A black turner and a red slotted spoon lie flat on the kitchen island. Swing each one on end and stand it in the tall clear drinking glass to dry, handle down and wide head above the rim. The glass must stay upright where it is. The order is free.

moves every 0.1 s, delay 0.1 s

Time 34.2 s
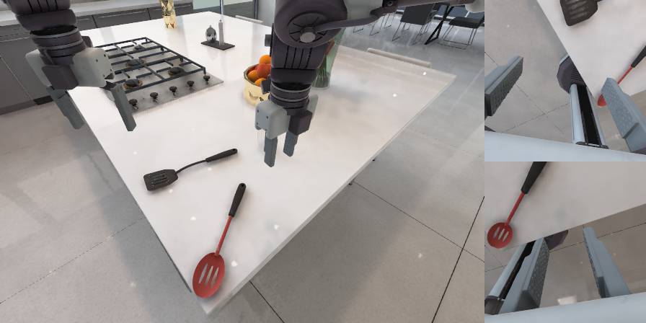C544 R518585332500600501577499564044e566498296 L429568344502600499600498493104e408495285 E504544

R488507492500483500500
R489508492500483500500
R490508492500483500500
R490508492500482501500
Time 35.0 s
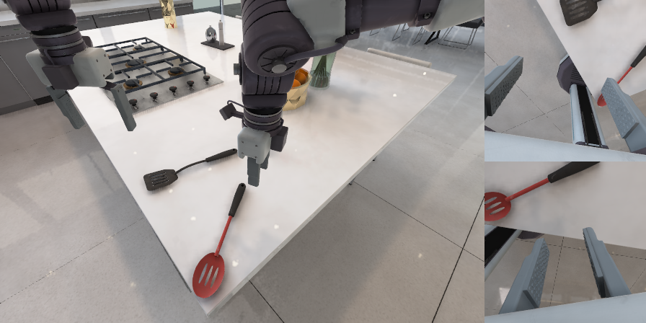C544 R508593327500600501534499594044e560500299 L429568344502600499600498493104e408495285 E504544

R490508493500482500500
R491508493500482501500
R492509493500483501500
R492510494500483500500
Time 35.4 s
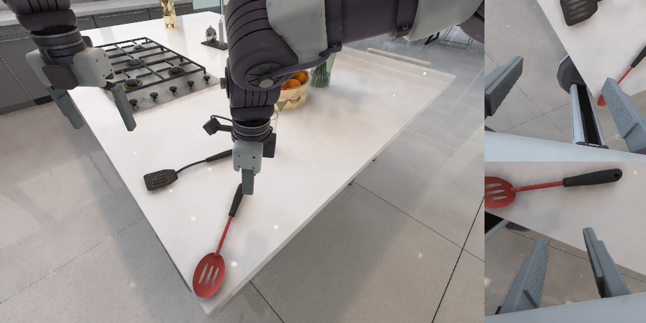C544 R504596325500600501508500600044e556501300 L429568344502600499600498493104e408495285 E504544

R492509495501482500500
R492508495501483500500e490501501
R493509494500483500500e490501501
R493509495500482500500
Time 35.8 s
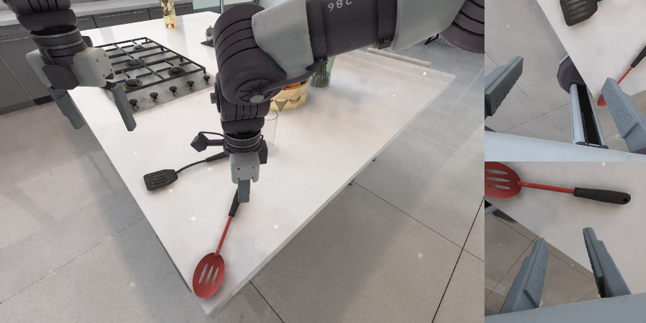C545 R500601323500600501482499598044e552502300 L429568344502600499600498493104e408495285 E504544

R494509495500482501500
R494510496500483501500
R495510496500483500500
R495510496500483500500
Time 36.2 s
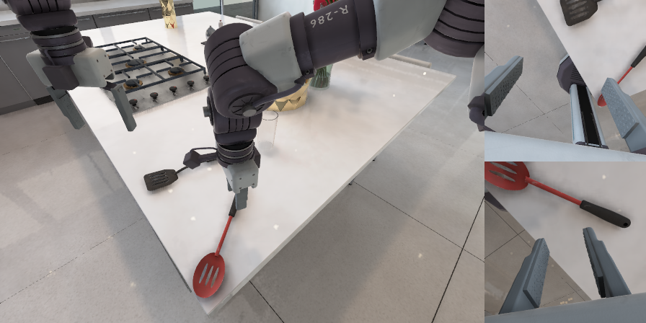C544 R497605322499600500457499590044e549504301 L429568344502600499600498493104e408495285 E504544

R495510496500483500500
R496511496500482500500
R496511496500482500500
R496510496500483500500e490503501
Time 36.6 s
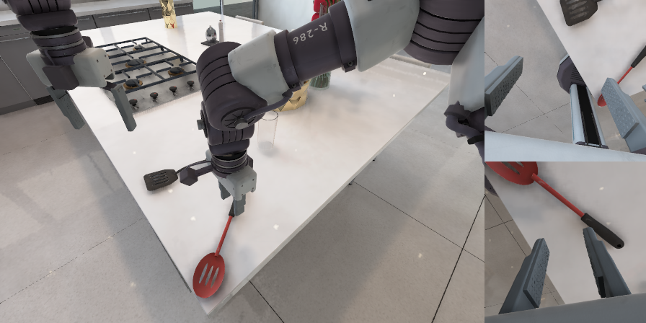C544 R495609321499600500437500578044e546505302 L429569344502600499600498493104e408495285 E504544

R496510497500483500500
R496510496500482501500
R497510496500482501500
R498510497501483500500
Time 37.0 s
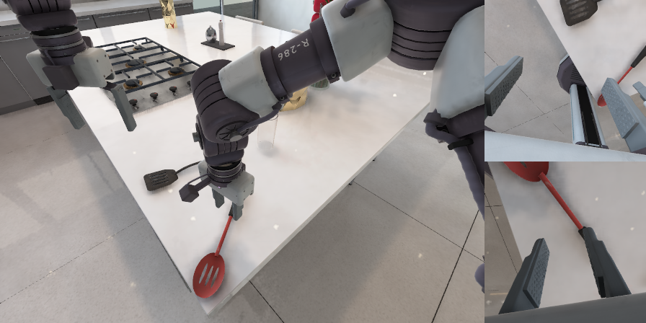C544 R493615319499600499417500556044e542507303 L429569344502600499600498493104e408495285 E504544

R499510498501483500500
R499509497500484500500
R499508498500486500500
R500506498500489500500
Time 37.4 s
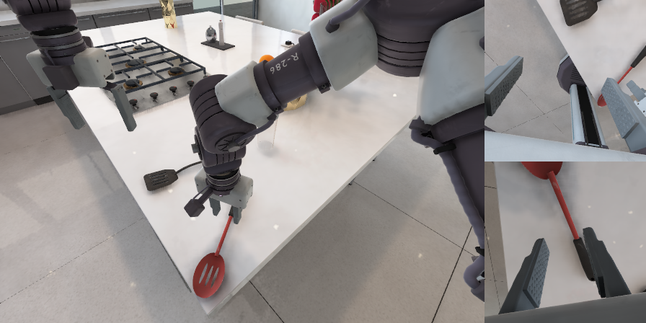C544 R492619319500600500406500534044e539509304 L429569344502600499600498493104e408495285 E504544

R500504498500493500500
R500502498500496501500
hold
hold
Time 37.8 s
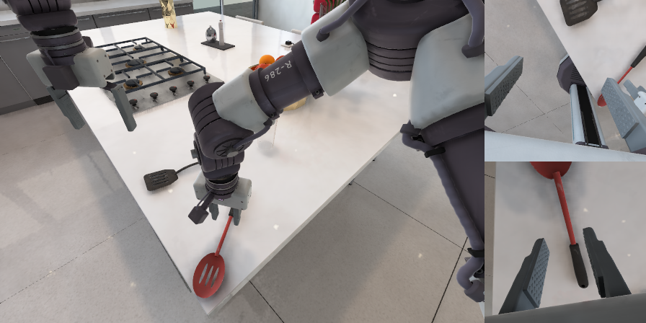C544 R491621319499600499403499525044e539510304 L429569344502600499600498493104e408495285 E504544

hold
hold
hold
R501499498
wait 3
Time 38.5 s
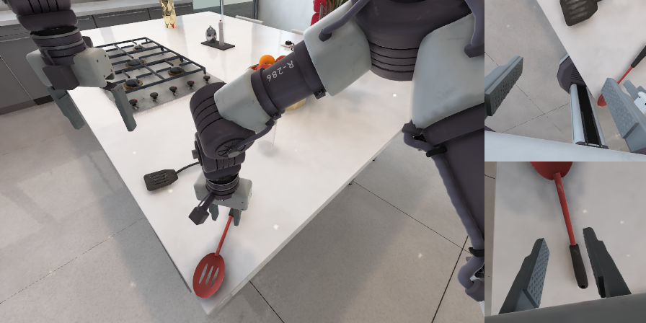C544 R491621318499600499403499525044e539510304 L429569344502600499600498493104e408495285 E504544

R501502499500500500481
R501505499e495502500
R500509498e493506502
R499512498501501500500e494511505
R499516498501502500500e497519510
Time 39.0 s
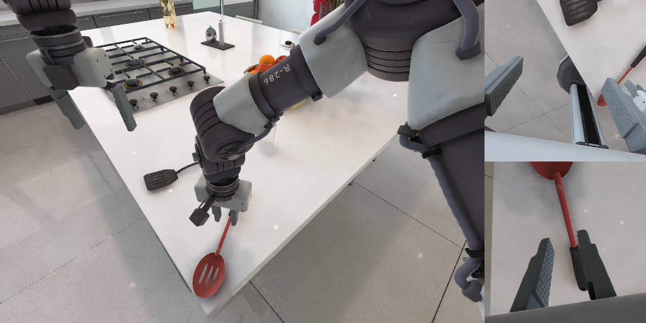C544 R491623318499600499403499525026e538510304 L429568344502600499600498493104e408495285 E504544

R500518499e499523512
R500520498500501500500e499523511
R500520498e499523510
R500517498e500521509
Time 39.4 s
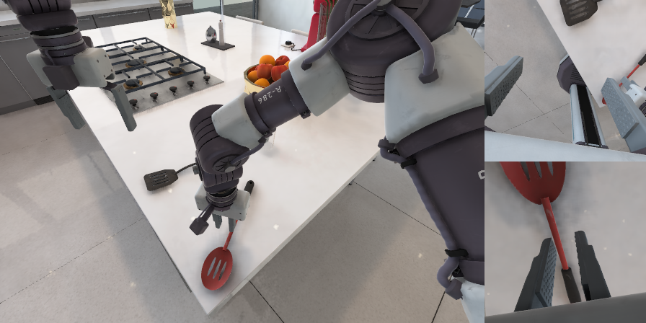C545 R491632318499600500404499527025e537521309 L429568344502600499600498493104e408495285 E504544

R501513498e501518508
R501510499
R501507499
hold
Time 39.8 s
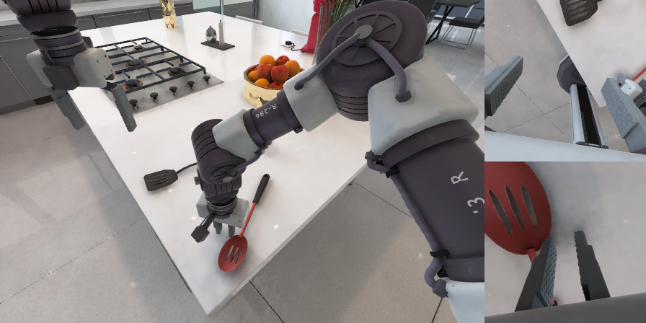C544 R490638318499600500404499527024e537526312 L429569344502600500600498493104e408495285 E504544

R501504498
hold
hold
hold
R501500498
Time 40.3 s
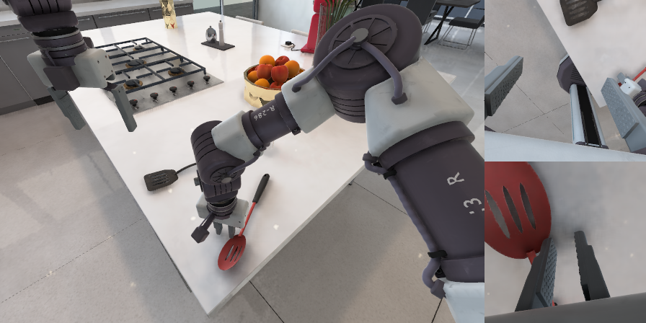C544 R490638318500600500404500527024e537526312 L429569344502600499600498493104e408495286 E504544

R501497498
R501492498
R501486499
R503481500
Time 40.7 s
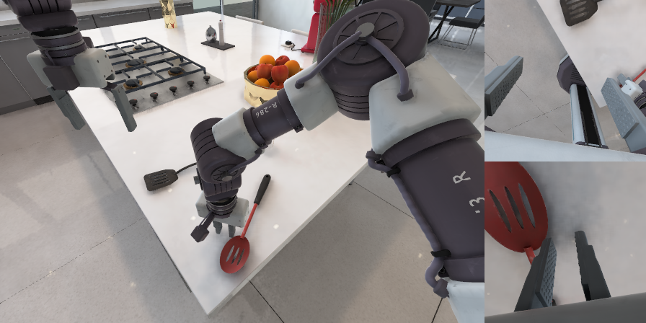C545 R490636318499600500404499527025e538525311 L429569344502600499600498493104e408495285 E504544

R506479501500501500500
R509481505500503500500
R512486509499505501500
R516492512499506501500
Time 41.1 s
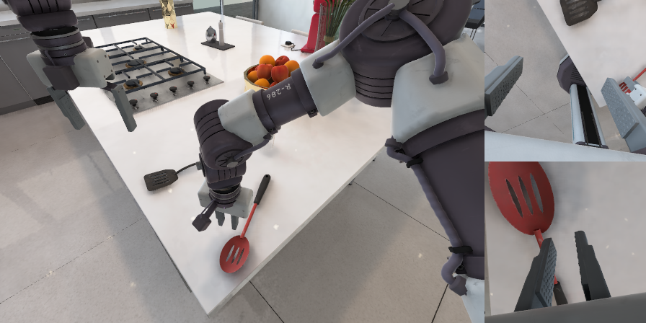C544 R494627320499600500405499531025e543519310 L429569344502600500600498493104e408495285 E504544

R519497513500505500500
R519500512500504500500
R518501511500503500500
R516501510
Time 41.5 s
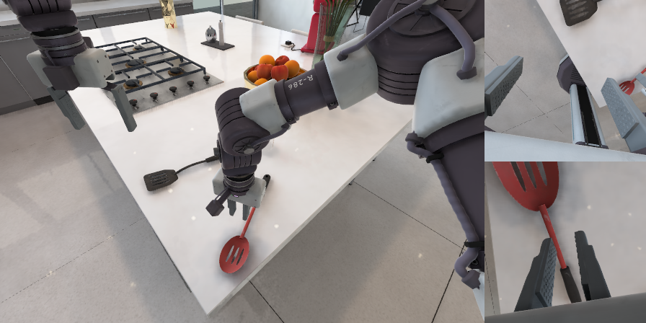C545 R501627326499600499407499537025e550519310 L429569344502600499600498493104e408495285 E504544

R513501508
R510501506
R507501504
R504500502
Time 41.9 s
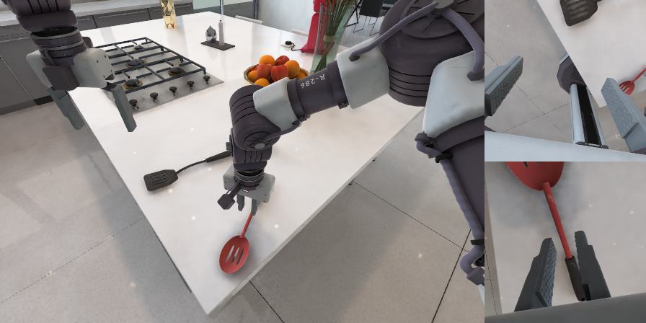C545 R505628329499600499407499537025e553520311 L429569344502600499600498493104e408495285 E504544

hold
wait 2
R502502498500500500507
R503504498
R503508498e498504501
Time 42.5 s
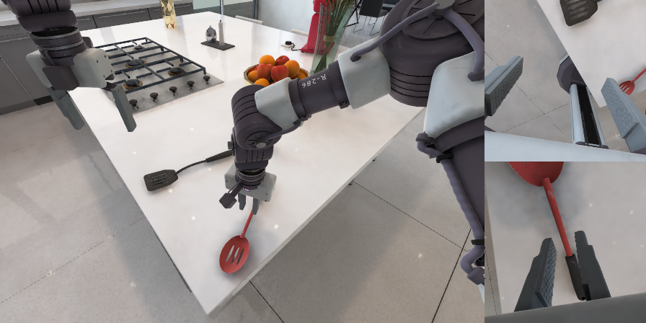C544 R506628329499600499407499537025e553520311 L429569344502600499600498493104e408495285 E504544

R502511497
R501512497
R501513497
R502513498
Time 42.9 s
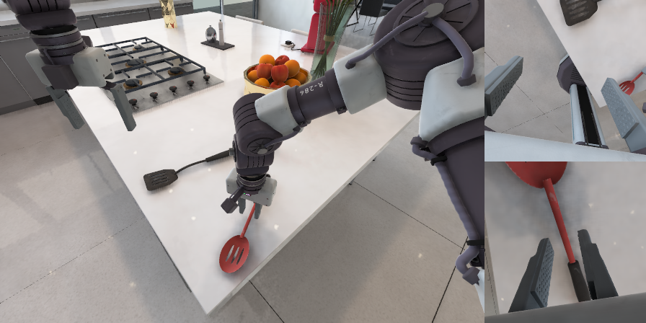C544 R506633329499600499407499537032e552523312 L429568344502600499600498493104e408495285 E504544

R502511498
R501508498
R501506499501500500500
hold
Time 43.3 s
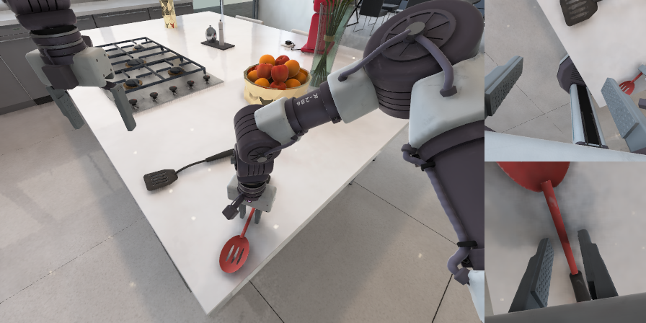C545 R506637328499600499407499537032e552526313 L429568344502600499600498493104e408495285 E504544

hold
hold
R501500499500500500468
R501501499
hold
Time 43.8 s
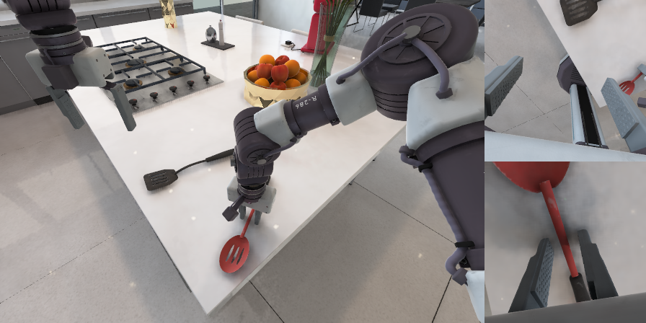C544 R506638329499600500407499537029e552527314 L429568344502600499600498493104e408495285 E504544

R501501499
R501502499
hold
R501502498
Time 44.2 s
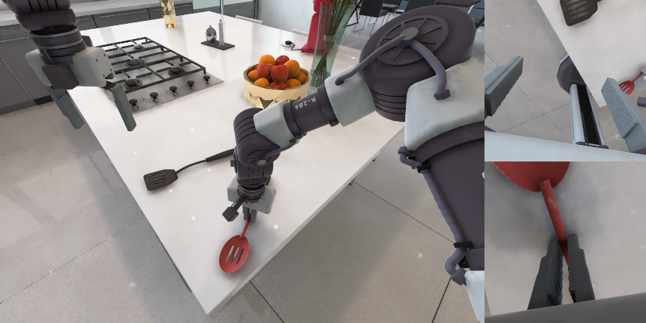C544 R506639329499600500407499537009e552527314 L429568344502600499600498493104e408495285 E504544

hold
hold
R501497498
R502491498
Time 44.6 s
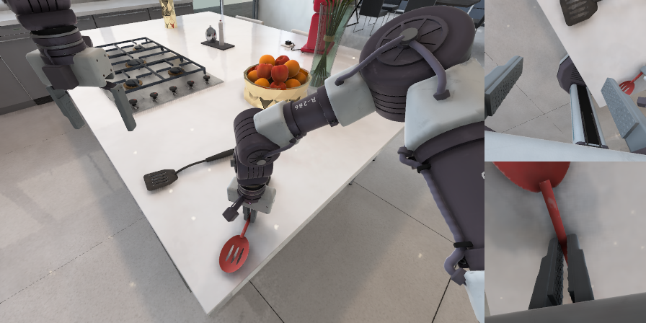C544 R507639329499600500407499537008e552527314 L429568344502600499600498493104e408495285 E504544

R502482499
R502476500
R502471501500500501500
R503467502500501501500
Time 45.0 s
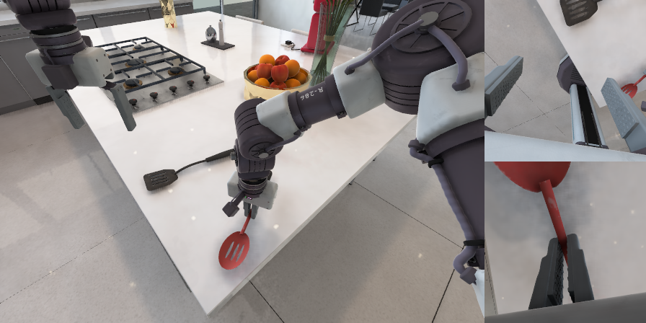C545 R507632329499600500407499537008e553522312 L429568344502600499600498493104e408495285 E504544

R504465503500503503500e513478490
R504466505500506506500e518481490
R502467506500508508500
R501468507500510510500
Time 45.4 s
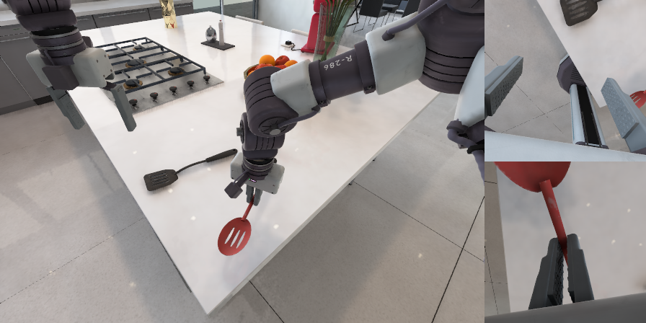C544 R508619331494600500409495541008e560513308 L429569344502600499600498493104e408495285 E504544

R500469507501511511500
R500472506501511512500
R501475506500511512500
R502475507500512512500
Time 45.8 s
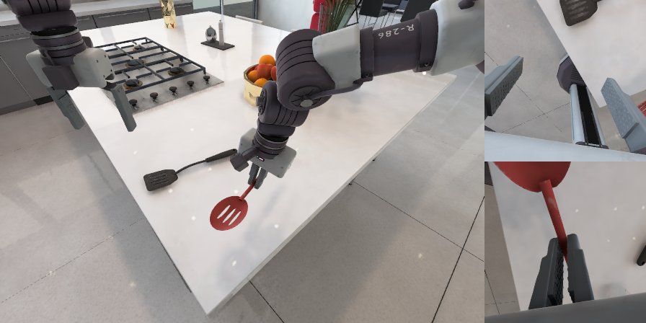C544 R508605334477597503420479557008e576510303 L429569344502600499600498493104e408495285 E504544

R503477508500512511500
R503479508501511511500
R503480508501511511500
R503481509501511512500e524505491
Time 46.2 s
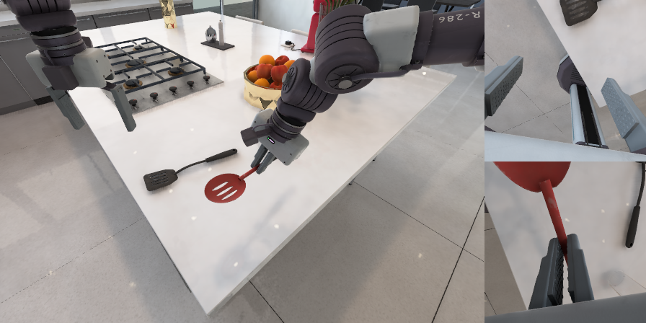C545 R508595338462592509436467569008e588512299 L429569344502600499600498493104e407495285 E504544

R502481509501511512500
R502481509500512512500
R501482509500512511500
R501483510501511511500
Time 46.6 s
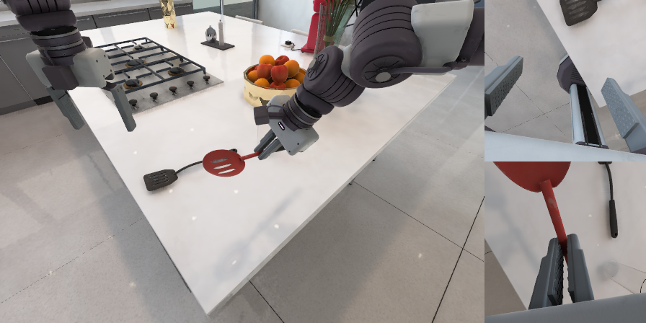C544 R509587343449584517455457579008e597514295 L429568344502600499600498493104e407495285 E504544

R502484510501511512500
R502484510501511512500
R502484510501511511500
R502484510501511511500
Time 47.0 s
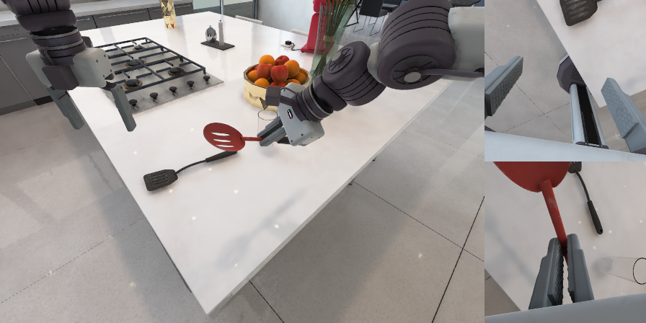C544 R509581347439574527477450584008e605519293 L429568344502600499600498493104e407495285 E504544

R503484510500512512500
R503484510500512512500
R504484510501511512500
R504486511501511511500
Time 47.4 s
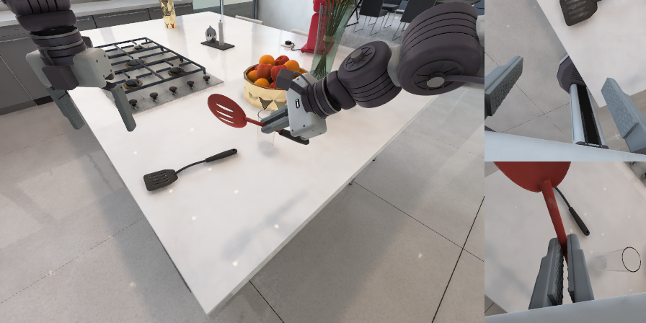C544 R510574352433563539501448586008e611523290 L429568344502600499600498493104e407495285 E504544

R504486512501511511500
R503486513501511512500e505507498
R503486513501512512500e505507498
R503485513501512511500
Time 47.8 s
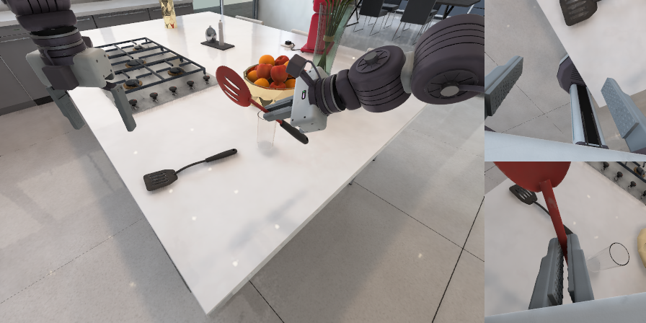C544 R512569358431551551524450583008e614526288 L429568344501600499600498493104e407495285 E504544

R504485513500511511500
R505486514500511512500
R505487514501512512500
R505488514501512511500
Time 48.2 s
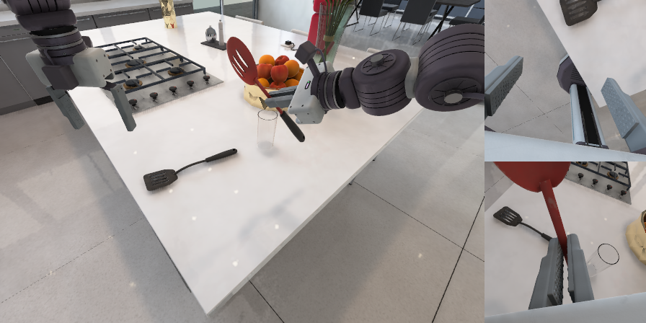C544 R513563365433540562546456577008e616530288 L429568344501600499600498493104e407495285 E504544

R505488515501511511500
R505488515501511511500
R505487516501512512500
R505488517501512512500
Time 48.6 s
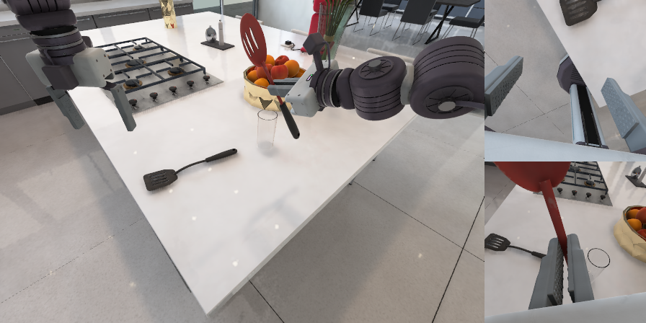C544 R515558372439528574565465568008e615533290 L429568344501600499600499493104e407495285 E504544

R505488518501512511500e492503509
R505489519501511511500e492503509
R506489521501511511500
R507491522501512511500
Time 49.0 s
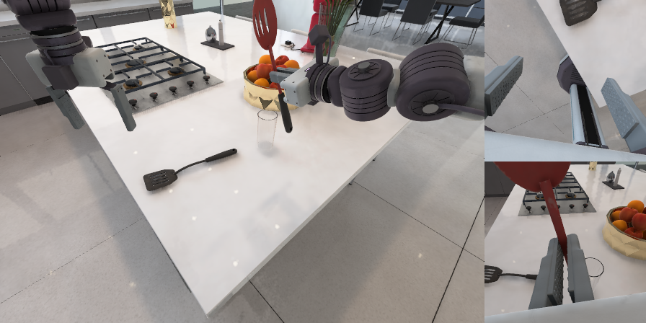C544 R517553381448518584580477555008e612535293 L429568344501600499600499493104e407495285 E504544

R507491526501512512500
R506492529501511512500
R504494531500510510500e481507517
R503495532500509509500e479504517
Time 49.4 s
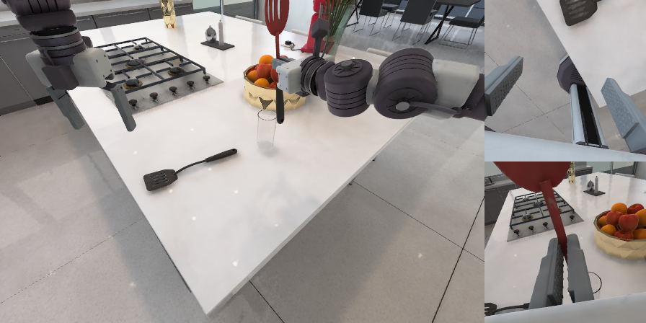C544 R520550393461510591591491540008e606538299 L429568344501600500600499493104e407495285 E504544

R502497532501508507500e479506516
R502501531501505505500e480508515
R502503528
R501503523500501501500
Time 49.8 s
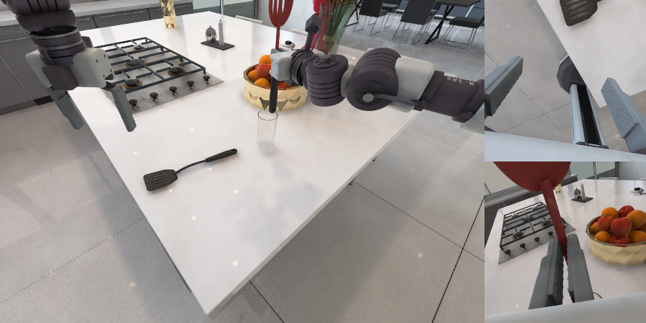C545 R521550407469506595595500531008e599540305 L429568344502600499600498493104e408495285 E504544

R500501516
R499500510
R500500504
hold
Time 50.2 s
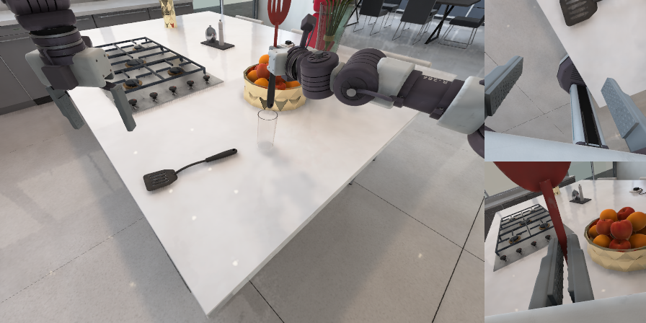C545 R520551414469506595595500531008e595542307 L429568344501600499600498493104e407495285 E504544

hold
hold
R500501499
R500504498
R499508498
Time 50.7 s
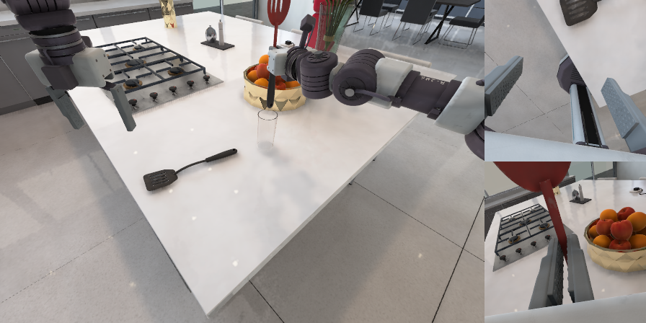C545 R520552415469506595595500531008e595542307 L429568344502600499600498493104e407495285 E504544

R500510498
R499512499
R500514499
R500516499e497509503
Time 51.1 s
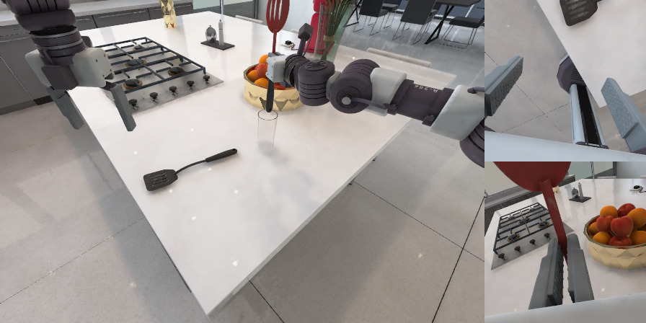C545 R520557415469506595595500531008e595546308 L429568344502600499600498493104e407495285 E504544

R500518500e496508503
R499519501500500499500
R498520502499500499500
R499519502498500499500
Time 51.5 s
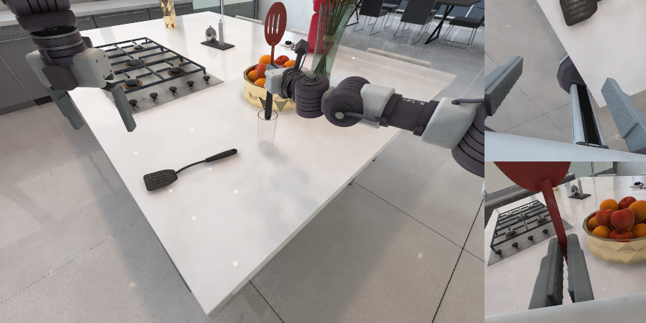C545 R519565415469507595595500531008e594549309 L429568344502600499600498493104e407495285 E504544

R499519503497500499500
R499518503497500499500
R498519503497500499500
R498520503497500499500e490507505
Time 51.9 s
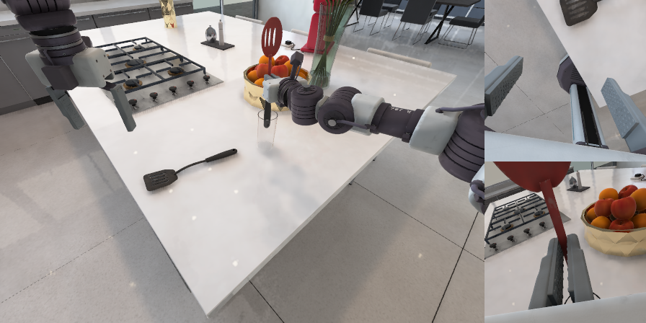C545 R518574417469511595595500531008e592554310 L429568344501600499600498493104e407495285 E504544

R498519503497500499500e490506505
R498519502498500499500e491507505
R499519502498500499500
R500518502
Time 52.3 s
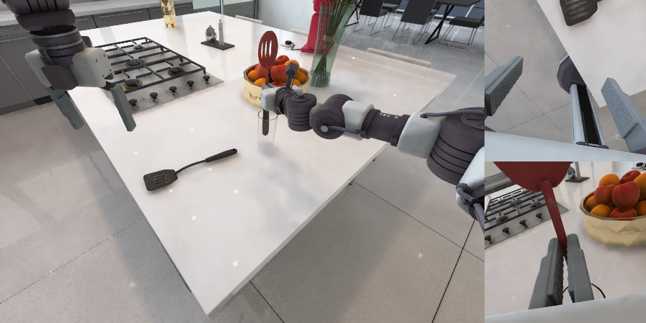C545 R517583419470516594595499531008e589556311 L429568344502600499600498493104e407495285 E504544

R501515501499500500500
R500513500
R501511500
R500508499
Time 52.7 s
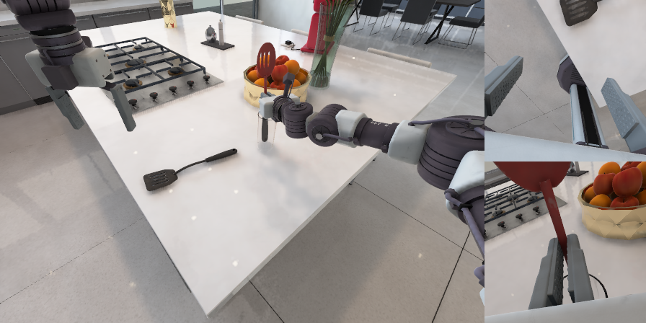C545 R517590420470517594595499531008e587560312 L429568344502600499600498493104e407495285 E504544

R500505498
R500502499
R501500499
hold
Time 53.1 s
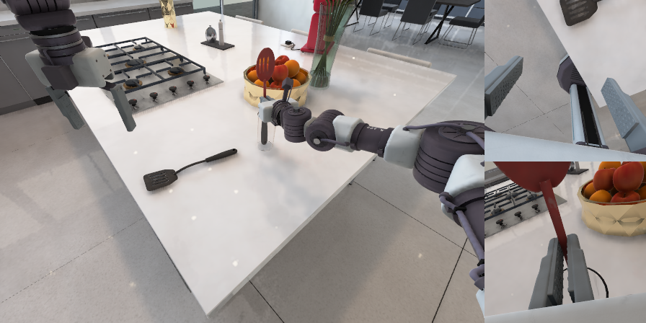C545 R517592420470517594595499531008e587561312 L429568344502600499600498493104e407495285 E504544

hold
R501498499500500500500
R501498499500500500536
hold
hold
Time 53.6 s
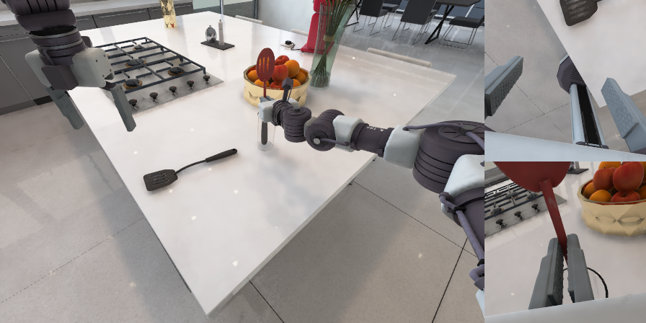C545 R517592420470517594595499531010e587561312 L429568344502600499600498493104e407495285 E504544

hold
hold
hold
hold
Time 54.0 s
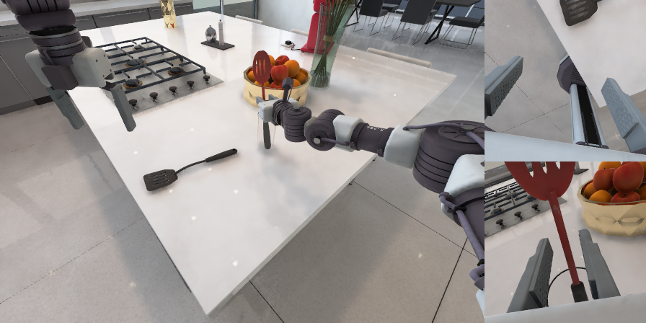C545 R517592420470517594595499531043e587561312 L429568344502600499600498493104e407495285 E504544

hold
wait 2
R502498493500500500540
R503497487500500500540
R507496482500500500540e513496494
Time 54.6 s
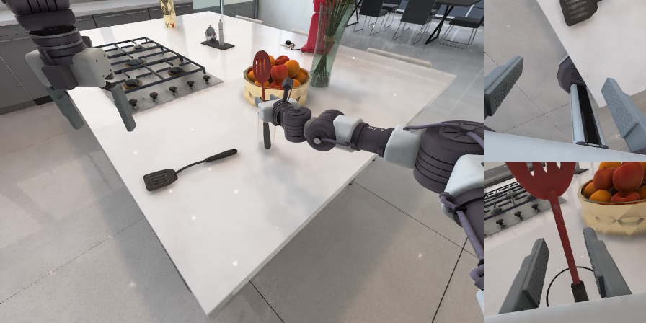C545 R517592419470517594595499531050e589561311 L429568344502600499600498493104e408495285 E504544

R511496478500500500540e517493492
R515496472498499499540
R517497468496497498532
R519498467493495496500
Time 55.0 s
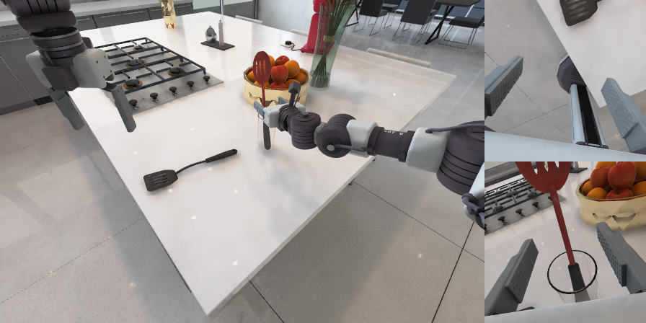C545 R522591409469520593595499532085e600557306 L429569344502600499600498493104e407495285 E504544

R520500469489493495500
R520500472488492494500e522476483
R519501474487491493500e517475485
R519502475487491493500e515478485
